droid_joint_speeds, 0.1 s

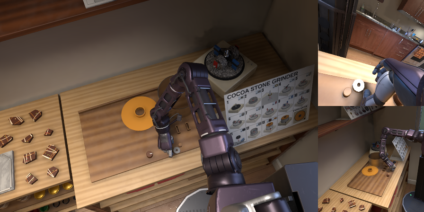R joints -30 102 -29 105 -30 45 68, 206 -344 49, -25 7 -97, 15 99 3, 27, tips 13 12 91, 13 66 91, 5 37 62, -8 34 56, -18 33 50. Torso joints 701. Base. Camera 221 22 1156, 2 -47 -88, -99 8 -7

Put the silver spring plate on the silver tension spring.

[-0.23, -0.13, 0.43, -0.07, -0.40, 0.30, 0.12, 0.67, 0.000, 0.000, 0.000, 0.000, 0.000, 0.000, 0.000, 0.000, 0.000, 0.000, 0.000, 0.000, 0.000, 0.000, 0.000, 0.000, 0.000, 0.000, 0.00]
